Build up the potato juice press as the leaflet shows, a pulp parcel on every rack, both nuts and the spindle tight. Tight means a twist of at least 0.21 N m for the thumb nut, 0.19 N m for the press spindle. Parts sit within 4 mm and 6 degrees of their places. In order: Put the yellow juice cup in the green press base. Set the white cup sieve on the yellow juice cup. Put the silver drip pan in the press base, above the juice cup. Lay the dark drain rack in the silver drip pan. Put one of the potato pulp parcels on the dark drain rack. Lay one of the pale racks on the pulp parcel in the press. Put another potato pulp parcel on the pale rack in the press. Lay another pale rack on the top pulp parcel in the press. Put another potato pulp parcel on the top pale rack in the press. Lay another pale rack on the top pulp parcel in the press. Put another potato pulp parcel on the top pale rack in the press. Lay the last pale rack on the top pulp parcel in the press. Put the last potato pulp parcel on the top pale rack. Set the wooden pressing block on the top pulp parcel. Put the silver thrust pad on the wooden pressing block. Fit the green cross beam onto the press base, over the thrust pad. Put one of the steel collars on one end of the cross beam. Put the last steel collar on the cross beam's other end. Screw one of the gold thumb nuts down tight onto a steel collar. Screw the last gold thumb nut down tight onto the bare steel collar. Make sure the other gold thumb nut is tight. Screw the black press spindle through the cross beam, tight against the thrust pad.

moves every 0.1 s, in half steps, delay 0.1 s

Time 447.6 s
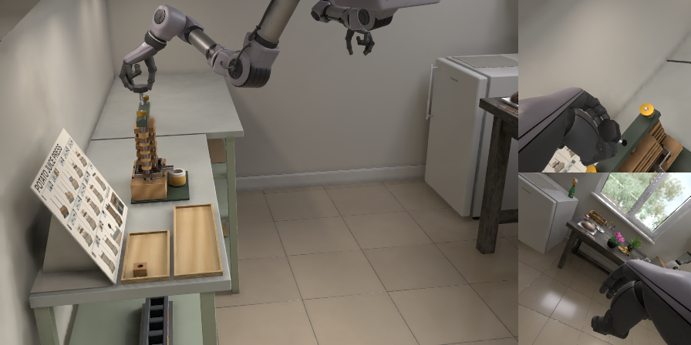C522 R596606823500600500600500501039t514520624i523574625m505573626r489540566l473538559e596561745 L411604688500600500599500487036t515478624i523427625m505427625r488457556l472460551e494581634

L500520500
L500514500
hold
hold
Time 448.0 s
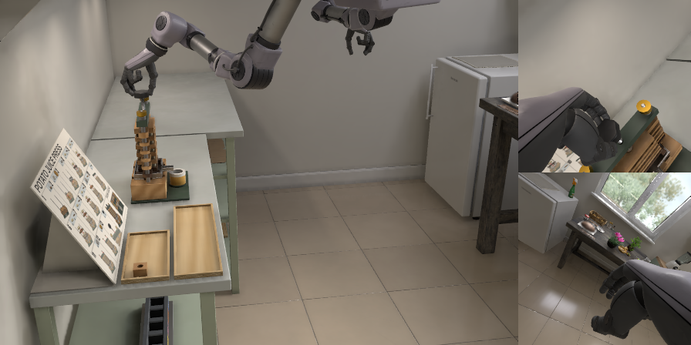C522 R596606823500600500600500501039t514520624i523574625m505573626r489540566l473538559e596561745 L411608689499600500599501487036t515478624i523427625m505427625r488457556l472460551e495582633

hold
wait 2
L498502501498500501500
L497506500
L499508498
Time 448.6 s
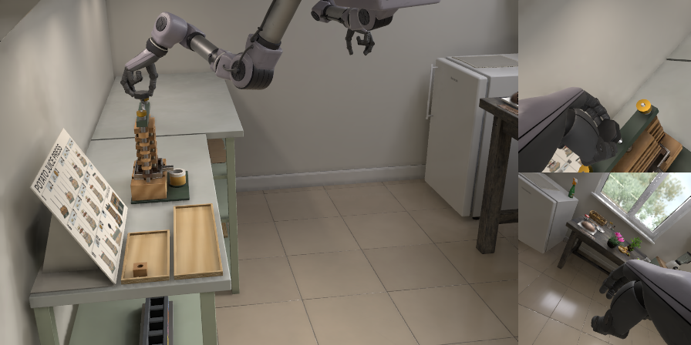C522 R596606823500600500600500501039t514520624i523574625m505573626r489540566l473538559e596561745 L411609688499600500599501487036t515478624i523427625m505427625r488457556l472460551e496582633

L499510498501500502500
L500510500
L500510500
L500508500
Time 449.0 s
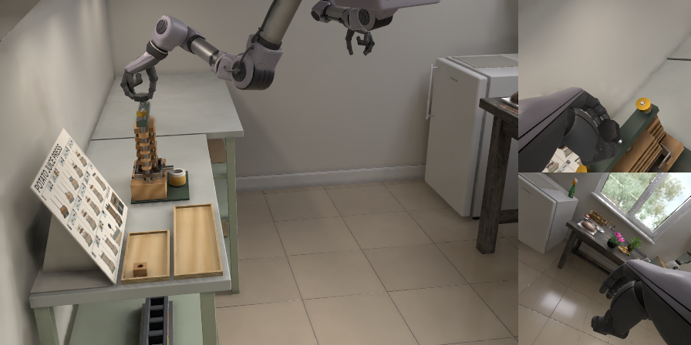C522 R596606823500600500600500501039t514520624i523574625m505573626r489540566l473538559e596561745 L411611688498600500599502487036t515478624i523427625m505427625r488457556l472460551e496583633

L500508500
L500510500
L498510501
L500498500
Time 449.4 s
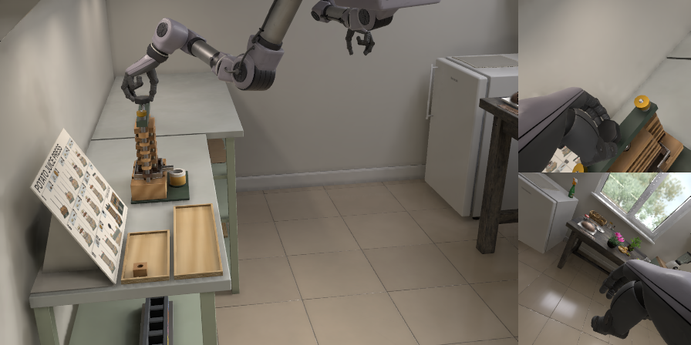C522 R596606823500600500600500501039t514520624i523574625m505573626r489540566l473538559e596561745 L411612688498600500599502487036t514479624i523428625m505428625r488457556l472460551e497583632

L500498500t505468490i499514497m500513496
hold
hold
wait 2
L497498500499514498500
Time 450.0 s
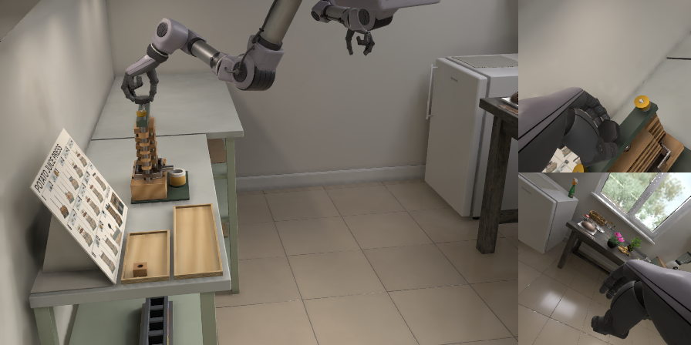C522 R596606823500600500600500501039t514520624i523574625m505573626r489540566l473538559e596561745 L411612688498600500599502487036t515479624i523428625m505428625r488457556l472460551e497583632

L497498500499530496500
L497498500499550496500
L497498500500570497500
L500498500499590498500t502469490m500512496
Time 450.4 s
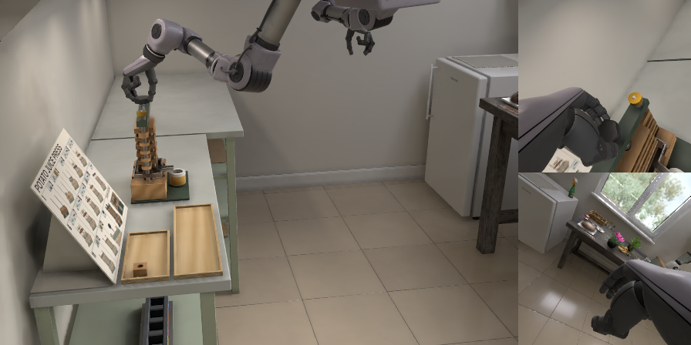C522 R596606823500600500600500501039t514520624i523574625m505573626r489540566l473538559e596561745 L411612688500600500592500461036t516480624i523428625m505429625r488457556l472460551e494583628

L500498500500604500500
L500498500502612499500
L500498500500614497500t501476494i499510498m500509498
L498498501500614497500t500492499i500503500m500503500
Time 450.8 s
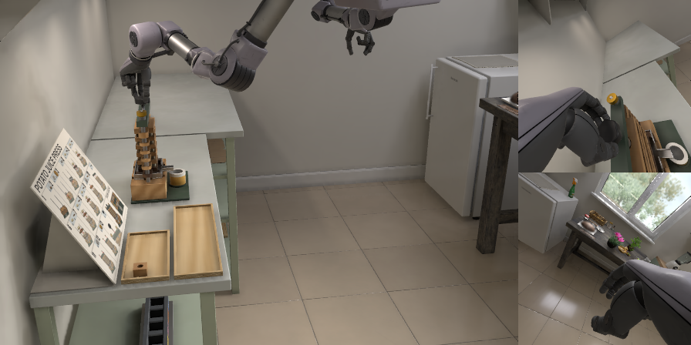C522 R596606823500600500600500501039t514520624i523574625m505573626r489540566l473538559e596561745 L411613688499600499542500409036t516480624i523428625m505429625r488457556l472460551e484578616

L500498500502606499500t500501500i500499500m500499500
L500496500502568499500
L500496500502522499500i500499500m500499500
L500502500499460498500t500500499i500499500m500499500
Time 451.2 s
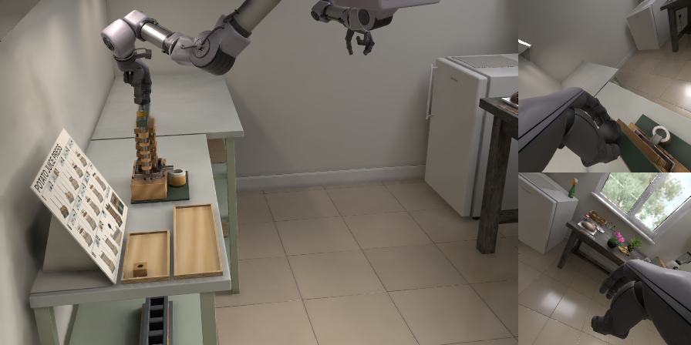C522 R596606823500600500600500501039t514520624i523574625m505573626r489540566l473538559e596561745 L411612688499600500483500401040t516482625i523427625m505427625r488457556l472460551e472568620

L500504500499414498500t500502500i500497500m500497500
L503504500500390500500t500506500i501494500m500494500r500501503l500501502
L501502502500386500500t499504500r500501505l500501504
L500500503501384502500t499501500i500498500r500501505l500501504
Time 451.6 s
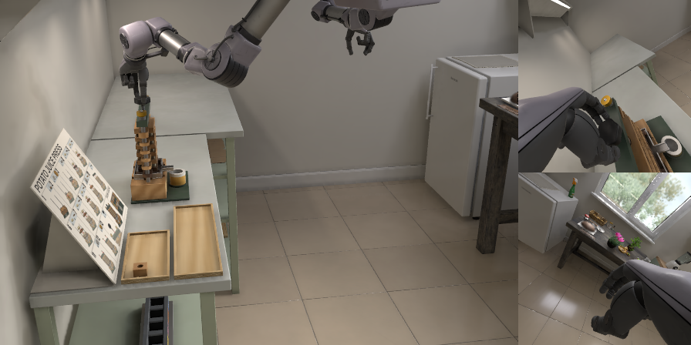C522 R596606823500600500600500501039t514520624i523574625m505573626r489540566l473538559e596561745 L411613688500600499542499409048t516486624i523422625m505423625r488458558l472460552e479575615

L498498501501386502500r500501505l500501505
L502500499498386501500r500501504
L500500500498386501500t500499500r500501504l500501503
L501500502498386501500l500501502
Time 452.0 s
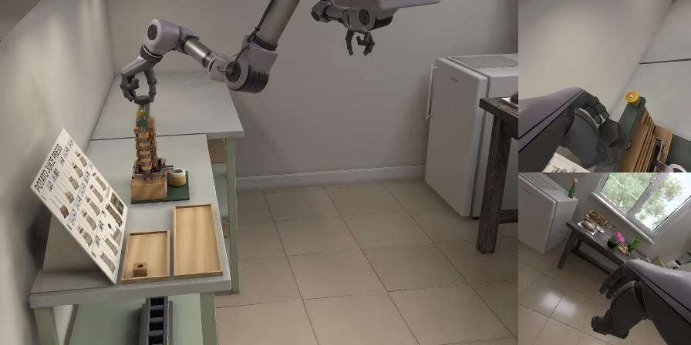C522 R596606823500600500600500501039t514520624i523574625m505573626r489540566l473538559e596561745 L411612688501600501595499469050t515486624i523421625m505421625r489459564l473462558e492582625

L500500500497388502500
L500500500496386501500
L501500502497386500500t500498500i500502500m500501500
L501498502497386500500t500495500i500505500m500505500
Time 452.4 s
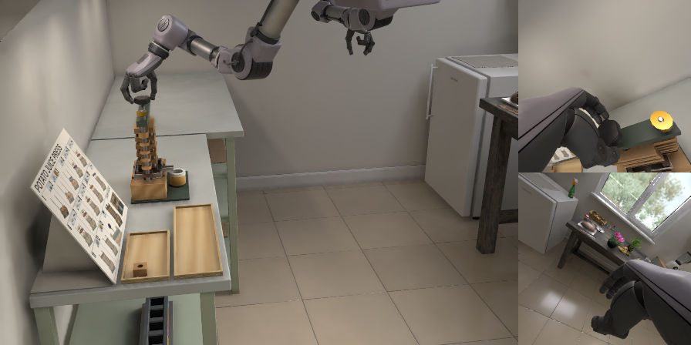C522 R596606823500600500600500501039t514520624i523574625m505573626r489540566l473538559e596561745 L411613688500600501588499547049t515485624i523421625m505421625r489459566l473462559e495578645

L500498500497392500500
L502496499497430500500t500496500i500505500m500505500
L502498499497482500500t500501500i500505500m500505500
L502502499498540501500t500496500i500502500m500502500
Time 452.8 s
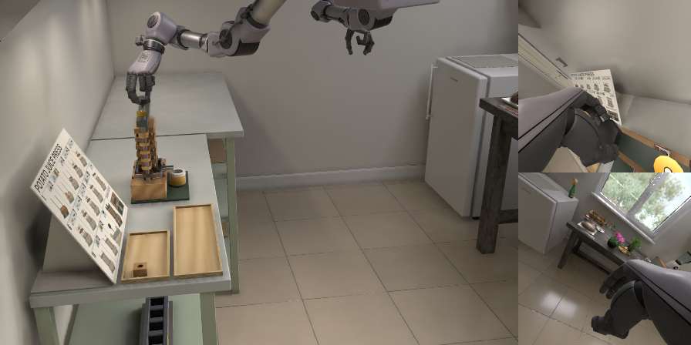C522 R596606824500600500600500501039t514520624i523574625m505573626r489540566l473538559e596561745 L411612688500600500545500589040t515482624i523427625m505426625r489459566l473462559e487565660

L501502502500586500500t501482496i500506498m500506498r500500498l500500498
L503502500500608500500t502471492i499512497m500511496r500500497
L500500500500612500500t502470491i499515496m500513495r500500497l500500497
L499500498500614500500t502469491i499517496m500515495r500500497
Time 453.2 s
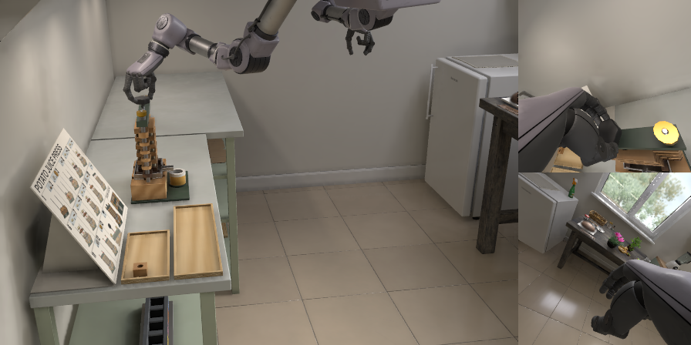C522 R596606823500600500600500501039t514520624i523574625m505573626r489540566l473538559e596561745 L411612688500600500588500548037t516479624i523427625m505427625r489459563l473462558e494575650

L499500498500614500500t502470491r500500497l500500498
L499500498501614502500t502471492i499515497r500500497l500500498
L499500498501616502500t502473492i499514497m500513496r500499497l500500498
L499500498501614502500t501475493i499512497m500511496r500499497l500499498
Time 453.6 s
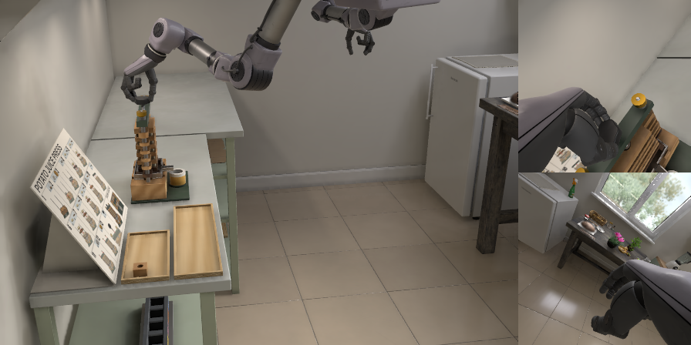C522 R596606823500600500600500501039t514520624i523574625m505573626r489540566l473538559e596561745 L411613688500600499595500469036t515480624i523428625m505428625r489459560l473462555e495582631

L499500498502616499500t501477494i499511498m500510497l500499498
L499498498502614499500t501478495i499510498m500509498r500499498l500499498
L500498500502616499500t501484497i499508499m500507499
L498498501502614499500t500495499i500503499m500503499r500500501l500500501
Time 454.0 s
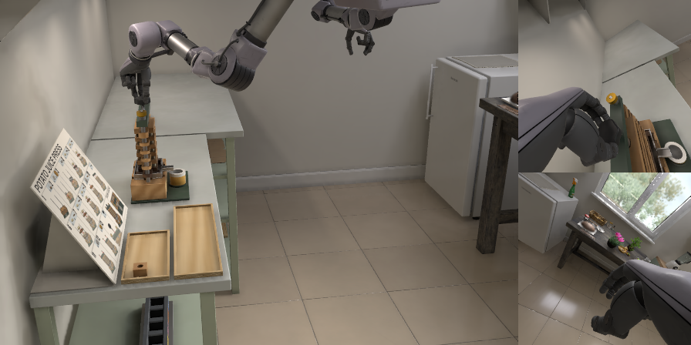C522 R596606823500600500600500501039t514520624i523574625m505573626r489540566l473538559e596561745 L411613688500600499543499410037t515480624i523428625m505428625r488458557l473461552e483577616

L498498501502608499500t500500499i500500499m500500499
L500498500504568499500t499500500i500499500
L500496500503520498500t499500500m500499500
L497500500500460500500i500499500m500498500
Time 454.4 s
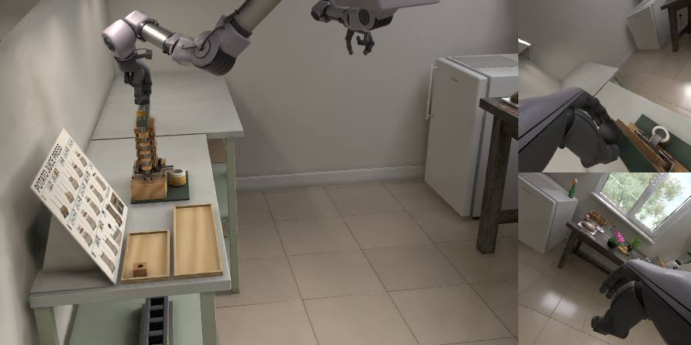C522 R596606823500600500600500501039t514520624i523574625m505573626r489540566l473538559e596561745 L411613688500600500483500401041t516483624i523427625m505427625r488458558l473461553e472568621

L498504501500414500500t500502500i500497500m500496500
L503504500500392500500t500505500i500495500m500495500r500501502l500501502
L500502500500388500500t500504500r500501505l500501504
L498500501501384502500t500501500r500501505l500501504
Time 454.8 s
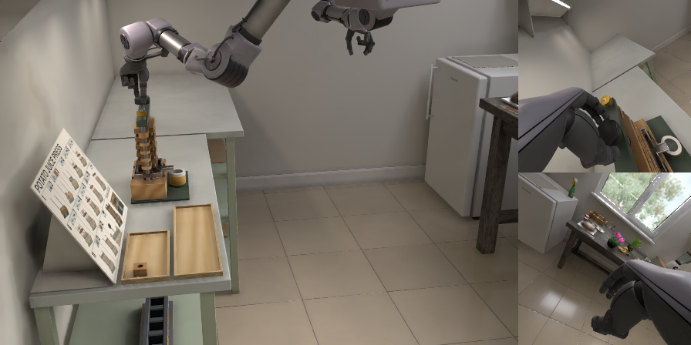C522 R596606823500600500600500501039t514520624i523574625m505573626r489540566l473538559e596561745 L411613688500600499542499409048t515486624i523423625m505422625r488459559l473462555e479575615

L500500500501386502500r500501505l500500503
L502500499498386501500t500499500l500500502
L498500501498386501500r500500502
L500500503498386501500r500500501l500500501
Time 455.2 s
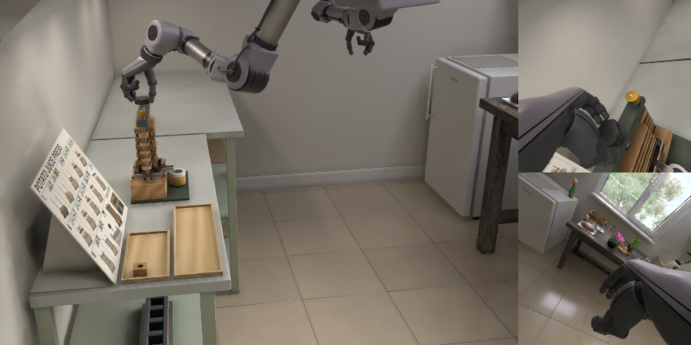C522 R596606823500600500600500501039t514520624i523574625m505573626r489540566l473538559e596561745 L411613688501600500595499469049t515486624i523422625m505422625r489460565l473462559e493582625

L501500502498386501500r500500501
L501498502497384500500
L500498500497386500500t500498500i500502500m500501500
L500498500496386501500t500495500i500505500m500504500
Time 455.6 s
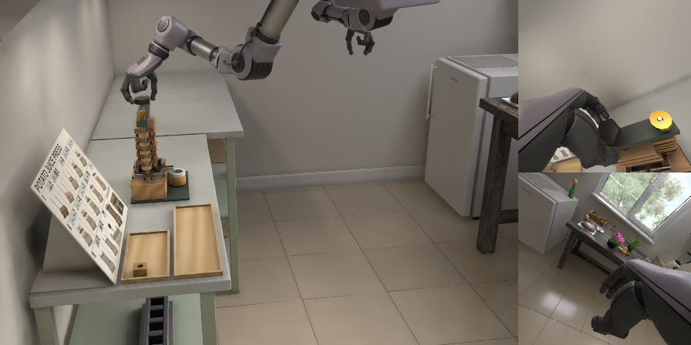C522 R596606823500600500600500501039t514520624i523574625m505573626r489540566l473538559e596561745 L411613688501600501588499547049t515486624i523422625m505422625r489460566l473462559e495578645

L502498499496392501500t500495500
L503496500497432500500t500495500i500505500m500504501
L502498499497474500500t500499500i500505500m500504501
Lt500501500i500499500m500505500
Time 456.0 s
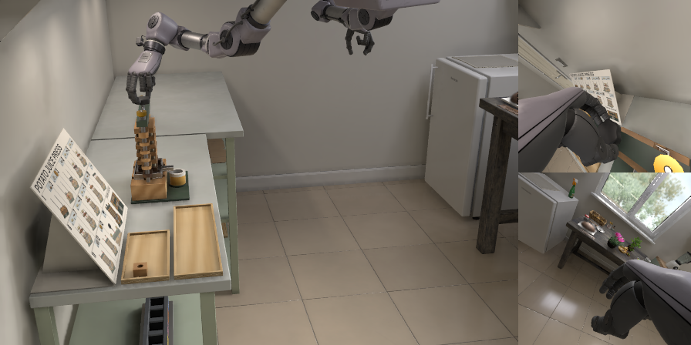C522 R596606823500600500600500501039t514520624i523574625m505573626r489540566l473538559e596561745 L411613688500600500545500589040t515482625i523426625m505426625r489460566l473462559e488566660

Lt501488498i500504499m500504498r500500499l500500499
Lt502476495i499510498m500507497r500500497l500500497
Lt502476494i499511498m500508497
L499500498500506500500i499512497m500510497r500500497l500500498
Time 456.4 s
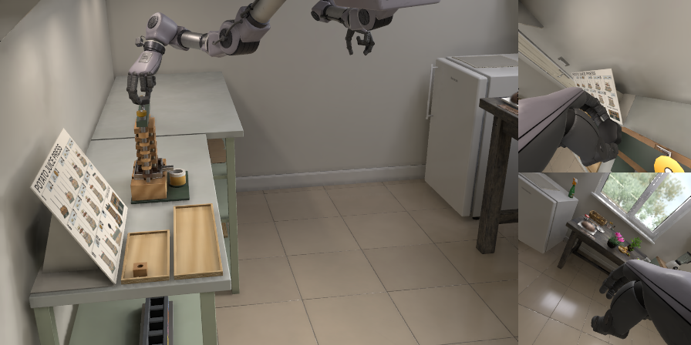C522 R596606823500600500600500501039t514520624i523574625m505573626r489540566l473538559e596561745 L411613688500600500545500589037t515480624i523427625m505427625r489460564l473462557e487565660

L499500498500544500500r500500497l500500498
L497502500500586500500i499512498l500500498
L500500500500608500500t502477494i499512498r500500497l500500498
L500500500500616500500t502474494i499513498m500511497l500499498
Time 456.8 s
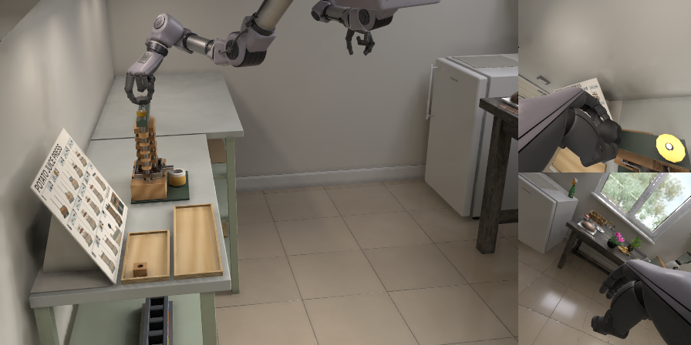C522 R596606823500600500600500501039t514520624i523574625m505573626r489540566l473538559e596561745 L411613688500600500576500565037t515480624i523427625m505428625r489460561l473462555e491571655

L498500501502614499500t503472493i499514497r500499497l500499498
L497500500503616500500m500512496l500499498
L498500501503614500500t502475493i499513497m500510497r500499498l500499498
L500500500501614502500t502476494i499512497m500509497r500499499
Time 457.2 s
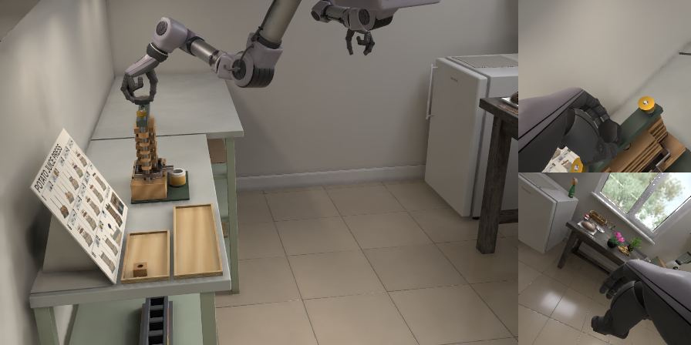C522 R596606823500600500600500501039t514520624i523574625m505573626r489540566l473538559e596561745 L411613688500600499599500489037t515480624i523428625m505428625r488459557l473461552e496582636

L498500501502616499500t502478495i499511498m500508498r500499499l500499499
L498500501502614499500t502479495i499510498r500499499
L500500500502612499500t502480495m500507498r500499499
L501500502502612499500t501485497i499508498m500505498
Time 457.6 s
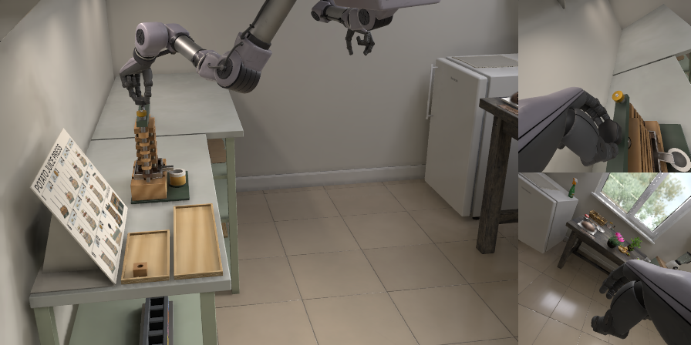C522 R596606823500600500600500501039t514520624i523574625m505573626r489540566l473538559e596561745 L411613688499600499560499420037t515480624i523428625m505428625r488458556l472460551e487580618

L501500502502616499500t500495499i500503499m500502499
L501498502503608498500t500501500i500499500m500500501r500501501
L501496502503568498500m500499500
L501498502502522496500i500499500
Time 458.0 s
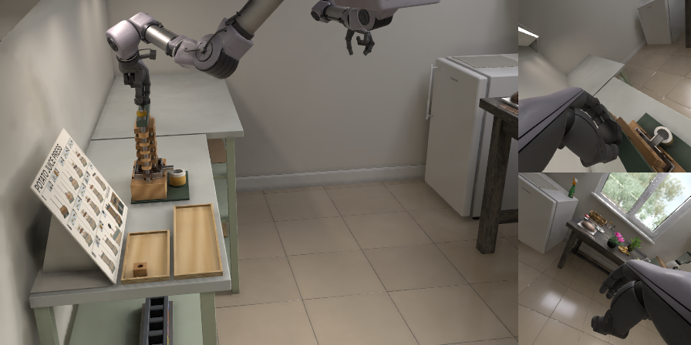C522 R596606823500600500600500501039t514520624i523574625m505573626r489540566l473538559e596561745 L411613688499600500487499401040t515482624i523426625m505427626r488458556l472460551e474570619

L500502500500460497500t499500500i500499500m500499500
L500504500499412498500t500502500i500497500m500497500
L503504500500390500500t500505500i500495500m500495500r500501503l500501502
L501502502501386502500t500503500m500495500r500501505l501502505
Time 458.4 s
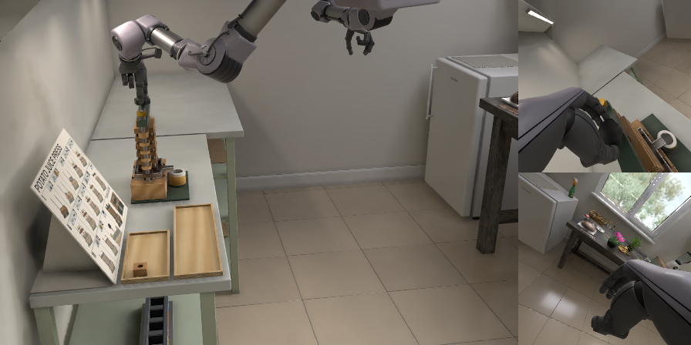C522 R596606823500600500600500501039t514520624i523574625m505573626r489540566l473538559e596561745 L411613688500600499523499403044t515484625i523424625m505425625r488458557l472460551e476572617

L498498501501388502500t500501500r500501505l501502506
L498500501501384502500r500501506l500501505
L500500500500384500500l500500503
L501500502498384501500r500500503l500500502
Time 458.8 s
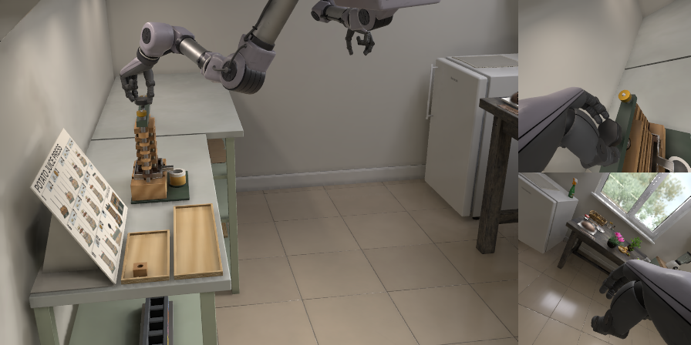C522 R596606823500600500600500501039t514520624i523574625m505573626r489540566l473538559e596561745 L411613688501600500587500450050t515486625i523421625m505421625r489460564l473462558e490581621

L498498501498386501500
L501500502498384501500l500500501
L500498500497386502500
L501498502496384501500t500498500i500502500m500502500
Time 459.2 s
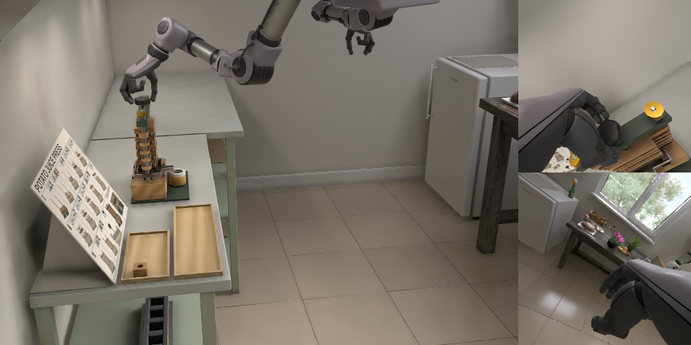C522 R596606823500600500600500501039t514520624i523574625m505573626r489540566l473538559e596561745 L411613688501600501596499529049t515486625i523421625m505421625r489460566l473462559e496581639

L500498503497386500500t500495500i500505500m500505500
L500498500498394501500t500495500m500505500
L502496499498430501500t500495500i500505500m500505500
L502496499497478500500t500501500i500505500m500505500
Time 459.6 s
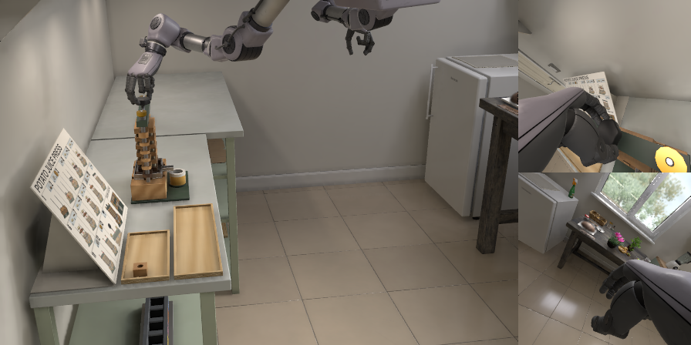C522 R596606823500600500600500501039t514520624i523574625m505573626r489540566l473538559e596561745 L411613688499600501549500587041t515482625i523425625m505426625r489460566l473462559e489568657

L500500500499540498500t501495499i500502500m500503499
L498502501500586500500t501482496i500506498m500507497r500500498l500500498
L502502499500608500500t502471492i499512497m500512496r500500497
L500500500500614500500t502469491i499514497m500513496r500500497l500500497
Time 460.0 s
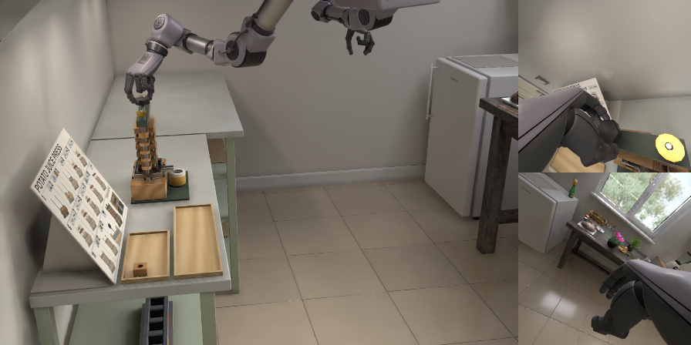C522 R596606823500600500600500501039t514520624i523574625m505573626r489540566l473538559e596561745 L411613688500600500576500565037t515480624i523427625m505428625r489460565l473462558e491572654

L500500500500614500500t502469491i499515497m500515496r500500497
L499500498501612502500m500515495r500500497l500500498
L499500498501614502500t502471492i499514497r500500497l500500498
L499500498501614502500t502474493i499512497m500512496r500499497l500500498
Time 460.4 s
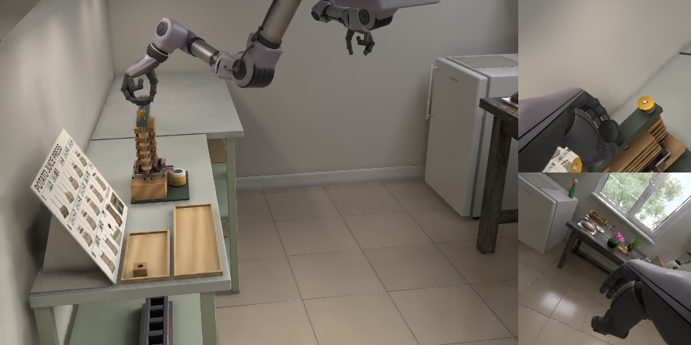C522 R596606823500600500600500501039t514520624i523574625m505573626r489540566l473538559e596561745 L411613688500600499599500488036t515479624i523428625m505428625r489460561l473462556e496582636

L498500501502612499500t501477494i499511498m500511497r500499497l500499498
L498500501502614499500t501479495i499510498m500510497l500499498
L500500500502614499500t501480495i499509498m500509497r500499498l500499498
L500500500502612499500t501485497i500506499m500507498
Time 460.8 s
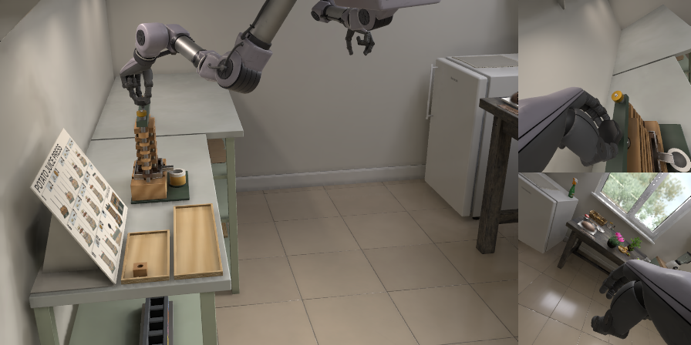C522 R596606823500600500600500501039t514520624i523574625m505573626r489540566l473538559e596561745 L411613688499600499559499419036t515480624i523428625m505428625r488459557l473461553e487580618

L498498501500612497500t500495499i500502499m500502499r500500501l500500501
L498498501502606496500t500501500i500499500m500499500
L498496501503568498500
L500496500503520498500i500499500m500499500
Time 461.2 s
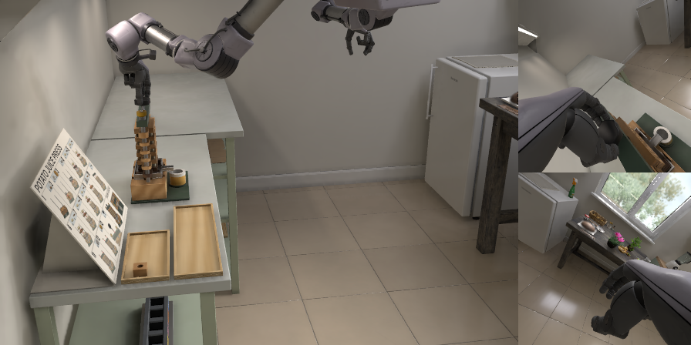C522 R596606823500600500600500501039t514520624i523574625m505573626r489540566l473538559e596561745 L411613688499600499487499401040t516482624i523427625m505427625r488458558l473461553e474570619

L500502500500460497500t499500500i500499500m500498500
L500504500499412498500t499502500i500497500m500497500
L503504500500390500500t500505500i500495500m500495500r500501502l500501502
L501502502501388502500t500503500r500501505l500501504
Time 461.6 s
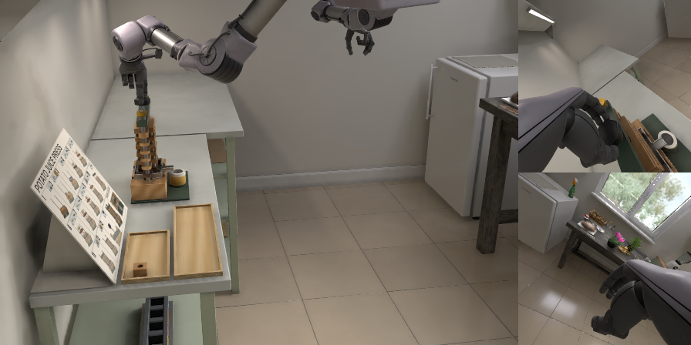C522 R596606823500600500600500501039t514520624i523574625m505573626r489540566l473538559e596561745 L411613688500600499523499403044t514484624i523425625m505425625r488458558l473461554e476572617

L498500501501384502500r500501506l500501504
L498500501500386500500t500499500r500501505l500500503
L500500500500388500500l500500502
L500500500498384501500r500500502
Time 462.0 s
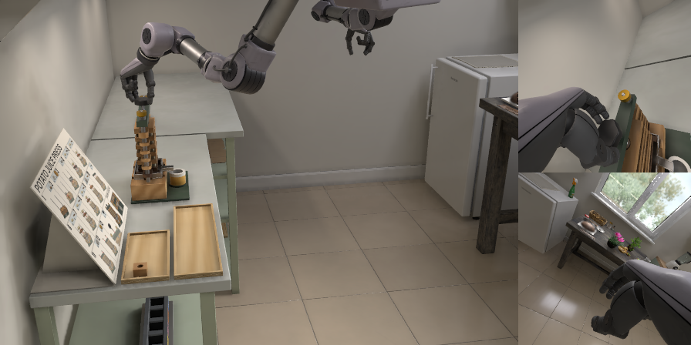C522 R596606823500600500600500501039t514520624i523574625m505573626r489540566l473538559e596561745 L411613688501600500586499449049t515486624i523421625m505422625r489460565l473462558e490581621

L500500500498382501500l500500501
L501500502498384501500
L498500501498386501500
L500500500497386500500t500498500i500501500m500501500
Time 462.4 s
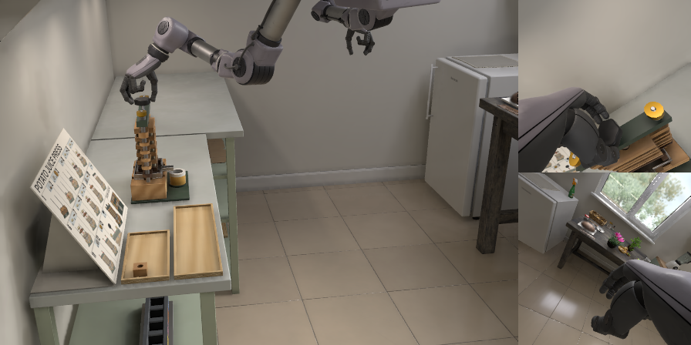C522 R596606823500600500600500501039t514520624i523574625m505573626r489540566l473538559e596561745 L411614688500600501596499529049t515485624i523421625m505422625r489460566l473462559e496581640

L500498500497384500500t500495500i500505500m500505500
L501496502496394501500
L503496500496430501500t500495500i500504500m500505500
Lt501501500i500504500m500505500
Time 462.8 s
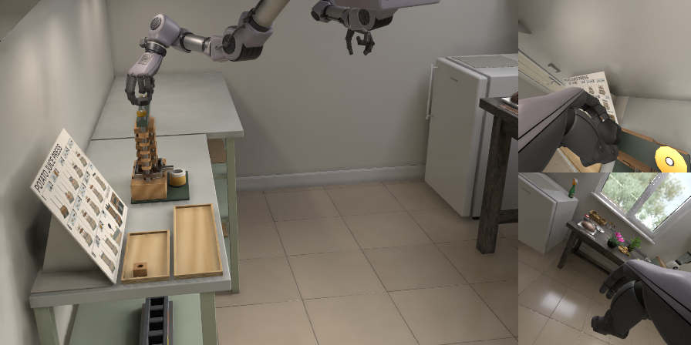C522 R596606823500600500600500501039t514520624i523574625m505573626r489540566l473538559e596561745 L411614688500600500549500587041t514482625i523425625m505426625r489460566l473462559e489568657

Lt501495499i500502500m500503499
Lt502482496i499507499m500507498r500500498l500500498
L500500500t502470492i499512497m500511496r500500497
Lt502469491i499514497m500513496r500500497l500500497
